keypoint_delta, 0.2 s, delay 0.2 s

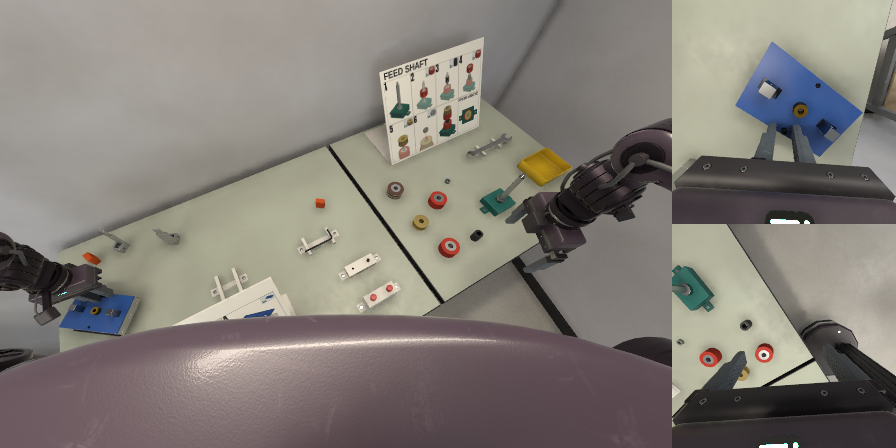R 418 532 245, 0 100 0, 1 0 -100, 110. L -604 673 162, 0 100 0, -91 0 -41, 22. Base. Camera 725, 0 88 48, 100 0 0

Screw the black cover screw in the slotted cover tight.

R500500500500500500500500500 L499499501526500476476501521 B500500500
